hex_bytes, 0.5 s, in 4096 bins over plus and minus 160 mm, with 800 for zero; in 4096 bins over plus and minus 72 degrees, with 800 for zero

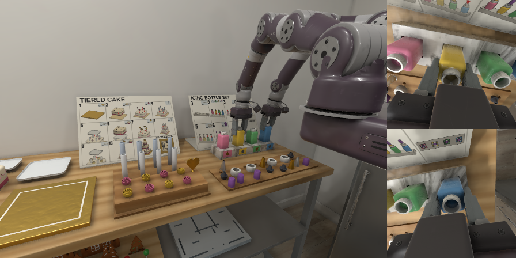R 399 259 931, -7 98 16, 91 0 42, 44. L 236 268 856, 0 100 -1, 91 1 42, 44. Base. Camera 376, 1 29 96, 100 -3 0

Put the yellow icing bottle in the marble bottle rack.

7D38098C6800800800A4C7FB8048BA7FC7F97F9A4F800800800
